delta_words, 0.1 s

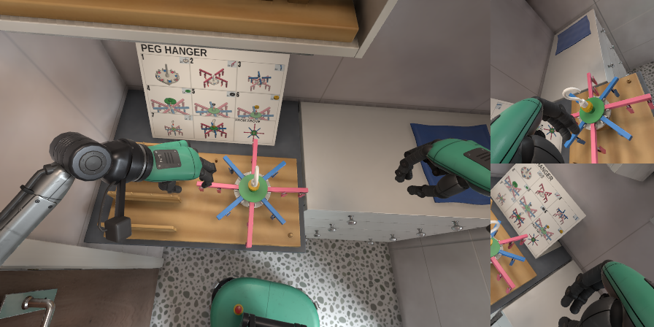R 313 387 138, 0 100 -1, -33 1 94, 10, tips 15 34 124, 24 59 125, 7 59 125, -10 40 66, -21 39 59. L -86 483 158, 2 100 3, -94 3 -34, 40, tips 15 -19 124, 23 -74 125, 7 -74 125, -10 -40 66, -22 -40 59. Base. Camera 747, 5 92 40, 100 -6 0

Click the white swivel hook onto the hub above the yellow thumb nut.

R right 0 tipaway 0 close 1t500500500i500500500m500500500r500500500l500500500 L left 40 down 5 near 12 tipnear 2 ccw 6 tipleft 1 close 1t500500500i500500500m500500500r500500500l500501501 B500500500
